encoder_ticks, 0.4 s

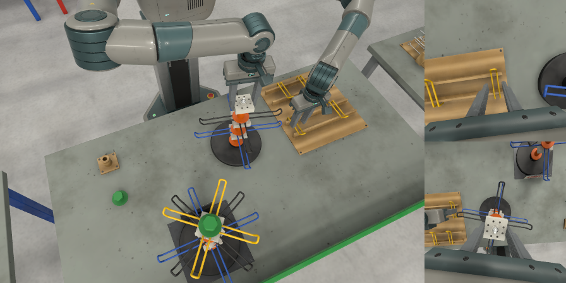R joints 108 13 -99 98 -74 82 -84, 552 29 261, 0 0 -100, -22 -97 0, 57. L joints 84 47 -100 103 -98 77 57, 592 276 52, 0 0 -100, 0 -100 0, 38. Torso joints 724. Base. Camera 975 -267 944, -43 20 -88, 40 92 1
3274,2191,917,3166,1211,2985,1094,57,3002,2585,913,3221,937,2923,2695,38,724,0,0,2048

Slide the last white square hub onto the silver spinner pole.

3274,2192,916,3172,1205,2981,1099,82,3002,2585,913,3221,937,2923,2695,38,724,0,0,2048
